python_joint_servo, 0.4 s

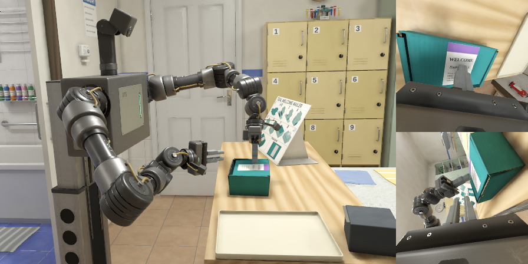R joints 52 40 -97 136 37 -39 -54, 468 -33 138, 69 72 -9, -6 -6 -100, 12. L joints 101 18 -107 86 -56 18 -15, 585 58 97, 2 -38 -93, 4 -93 38, 0. Torso joints 754. Base. Camera 664 -1234 472, -22 96 -20, 98 22 -3
right.servo_j([0.906, 0.702, -1.698, 2.373, 0.647, -0.680, -0.940])
right.gripper.move(0.012)
left.servo_j([1.769, 0.319, -1.862, 1.501, -0.976, 0.319, -0.255])
left.gripper.move(0.000)
torso.move(0.754)
base.move(0.000, 0.000, 0.000)

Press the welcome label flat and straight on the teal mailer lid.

right.servo_j([0.905, 0.701, -1.698, 2.374, 0.648, -0.681, -0.943])
left.servo_j([1.748, 0.327, -1.860, 1.530, -0.967, 0.288, -0.242])
left.gripper.move(0.001)
